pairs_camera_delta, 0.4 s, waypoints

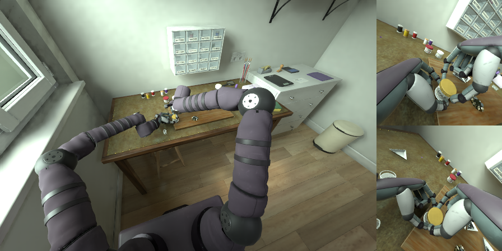R -90 -66 868, 1 71 71, -45 -63 63, 26, tips 16 11 140, 15 66 140, 7 37 66, -9 37 57, -23 36 52. L -97 -48 887, 84 4 55, 39 65 -65, 23, tips 11 -11 140, 16 -61 142, 7 -38 65, -10 -37 57, -23 -36 51. Camera 628, 0 -70 -71

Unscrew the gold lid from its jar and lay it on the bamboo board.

R: position x=-1 y=+0 z=-1 rotation rx=+0.2 ry=-28.9 rz=-28.1 grip=-15 thumb thumb_x=+0 thumb_y=+14 thumb_z=-1 index index_x=+1 index_y=-14 index_z=-4 middle middle_x=+0 middle_y=-1 middle_z=+1 ring ring_x=+0 ring_y=+0 ring_z=+0 little little_x=+0 little_y=-1 little_z=+1 | L: position x=+0 y=+0 z=+1 rotation rx=+0.3 ry=-0.3 rz=+0.0 grip=-15 thumb thumb_x=-2 thumb_y=-18 thumb_z=-3 index index_x=+1 index_y=+17 index_z=-6 middle middle_x=+0 middle_y=+0 middle_z=+0 ring ring_x=+0 ring_y=+0 ring_z=+0 little little_x=+0 little_y=+1 little_z=+1
